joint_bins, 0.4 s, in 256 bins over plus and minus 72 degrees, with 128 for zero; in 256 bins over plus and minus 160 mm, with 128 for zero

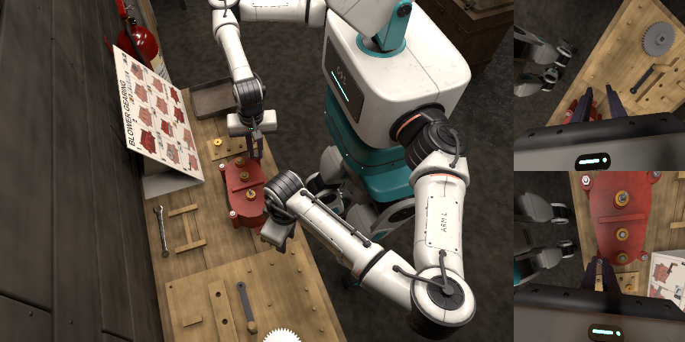R joints 91 26 -97 116 -91 84 -167, 355 -61 918, 0 0 -100, 98 -21 0, 13. L joints 106 61 -104 126 96 -85 -161, 363 243 964, 0 0 -100, 71 70 0, 32. Torso joints 379. Base. Camera 459 559 1824, -8 -52 -85, -96 27 -7

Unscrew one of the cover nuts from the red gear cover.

128 128 128 128 128 128 134 54 128 128 128 128 128 128 128 64 128 128 128 128
